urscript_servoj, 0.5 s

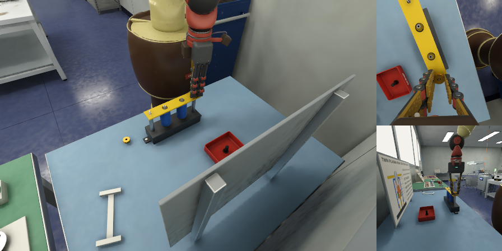R joints 26 2 35 107 0 35 89, 434 -199 971, 0 0 -100, -90 43 0, 23. Torso joints 258. Camera 785 -570 1377, -46 45 -76, 67 74 4
servoj([0.4617, 0.0375, 0.6185, 1.8761, 0.0053, 0.6094, 1.5527])
rq_move(211)
set_torso([0.258])

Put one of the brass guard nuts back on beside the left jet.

servoj([0.4640, 0.0378, 0.6186, 1.8762, 0.0071, 0.6067, 2.6141])
rq_move(228)
